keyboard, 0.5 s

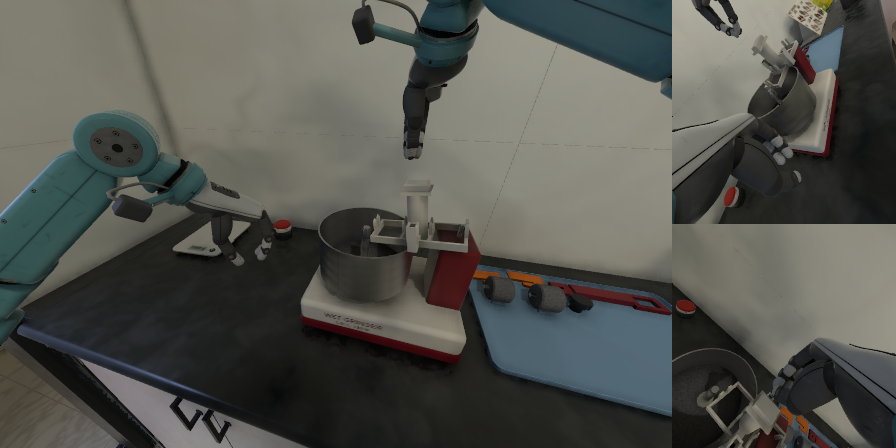R 126 79 384, 2 100 -1, 27 1 96, 0, tips 16 42 121, 20 53 123, 5 56 123. L -151 242 315, 0 100 0, -84 0 -54, 21, tips 15 -29 124, 21 -65 125, 5 -65 125. Base. Head 0 29. Camera 450, 0 49 87, 100 0 0

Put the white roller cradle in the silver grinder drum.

R> a1 f1 w1 z5 thumb 0 -2 0 index 0 4 0 middle 0 3 0 L> x1
